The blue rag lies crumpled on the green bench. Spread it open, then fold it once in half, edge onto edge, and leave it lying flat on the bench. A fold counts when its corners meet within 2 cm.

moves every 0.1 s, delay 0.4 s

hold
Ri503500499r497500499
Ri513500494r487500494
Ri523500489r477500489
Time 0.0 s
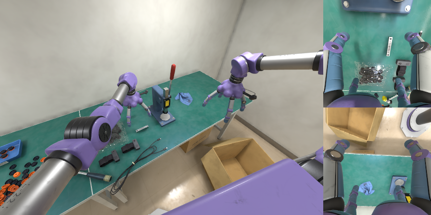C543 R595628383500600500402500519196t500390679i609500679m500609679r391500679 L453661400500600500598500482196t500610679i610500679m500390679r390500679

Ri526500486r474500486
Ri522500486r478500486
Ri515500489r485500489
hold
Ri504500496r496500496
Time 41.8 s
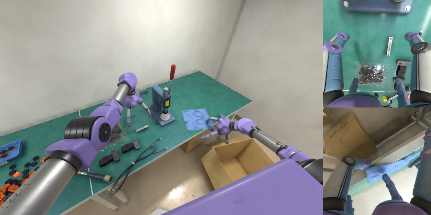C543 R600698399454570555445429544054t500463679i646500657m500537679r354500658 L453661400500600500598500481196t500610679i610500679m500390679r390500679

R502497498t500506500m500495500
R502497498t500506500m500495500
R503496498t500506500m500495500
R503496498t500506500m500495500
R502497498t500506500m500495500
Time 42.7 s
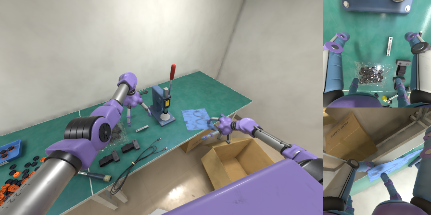C543 R601696398454570555445429544034t500475679i646500657m500528679r354500658 L453661400500600500598500481196t500610679i610500679m500390679r390500679

R502496497t500506500m500494500
R503496498t500506499m500494499
R503497499t500506499m500494499
R501499499t500506500m500494500
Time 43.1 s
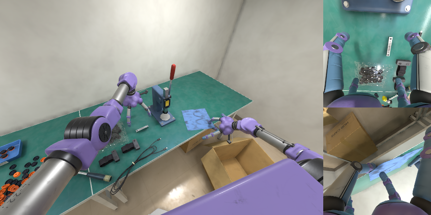C543 R602694397454570555445429544021t500482679i646500657m500523679r354500658 L453661400500600500598500481196t500610679i610500679m500390679r390500679

Rt500505500m500495500
Rt500505500m500495500
Rt500506500m500494499
Rm500493499
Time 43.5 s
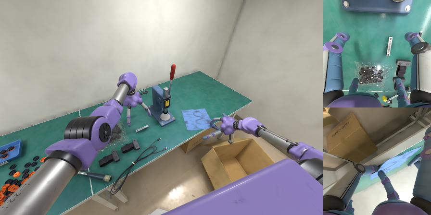C543 R603693397454570555445429544007t500490679i646500657m500516679r354500658 L453661400500600500598500481196t500610679i610500679m500390679r390500679

Rm500491500
Rt500516492i497500503m500479487r503500502
Rt500530482i493500506m500462471r506500505
Rt500540473i493500506m500451455r508500506
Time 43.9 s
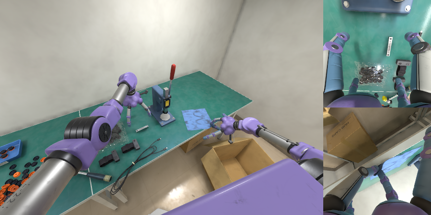C543 R603693396454570555445429544000t500494681i646500657m500513681r354500658 L453661400500600500598500482196t500610679i610500679m500390679r390500679

Ri492500506m499451457r508500506
Ri492500506r508500506
Ri492500506m497453459r508500505
Ri492500505r508500505
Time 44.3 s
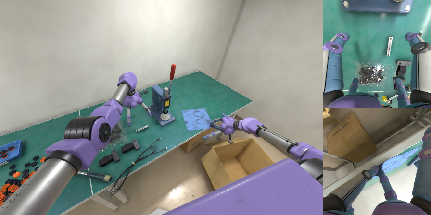C543 R603693397454570555445429544000t500495681i644500659m501512682r357500660 L453661400500600500598500481196t500610679i610500679m500390679r390500679

Ri492500505r508500505
Ri492500505r508500505
Ri492500505r508500505
Ri492500504r509500504
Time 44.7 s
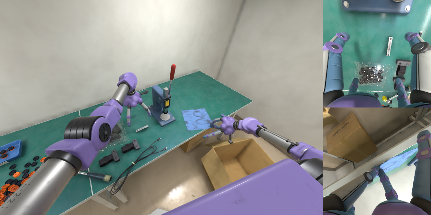C543 R603693397454570555445429544000t500495681i635500666m503510680r366500666 L453661400500600500598500481196t500610679i610500679m500390679r390500679

Rr508500504
Ri496500502
Ri496500502
hold
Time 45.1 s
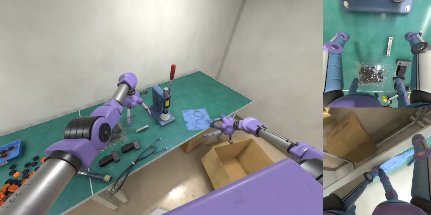C543 R603693396454570555445429544000t500495681i626500672m503510680r375500672 L453661400500600500598500481196t500610679i610500679m500390679r390500679

hold
hold
hold
hold
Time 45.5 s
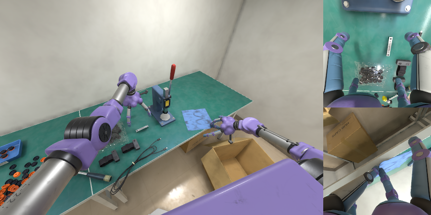C543 R603693396454570555445429544000t500496681i618500676m506510680r384500677 L453661400500600500598500481196t500610679i610500679m500390679r390500679

hold
hold
hold
hold
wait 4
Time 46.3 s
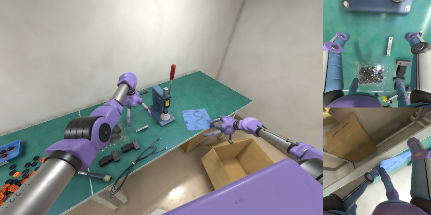C543 R603693396454570555445429544000t500498680i616500677m509510680r384500677 L453661400500600500598500481196t500610679i610500679m500390679r390500679

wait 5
R502499497497500498500
R504499493494500496500
R505498491492500494500
R505498491491500493500
R505497491490500493500
R505496491489501492500
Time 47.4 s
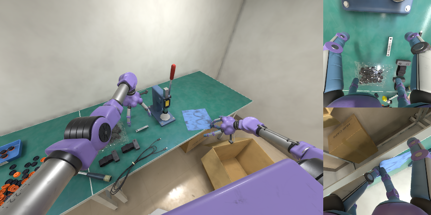C543 R604693396456572553443432546000t500498680i616500677m510509680r384500677 L453661400500600500598500481196t500610679i610500679m500390679r390500679

R505496492489501492500
R505495493490501492500
R504493493490501493500
R503490494490501493500m487455461
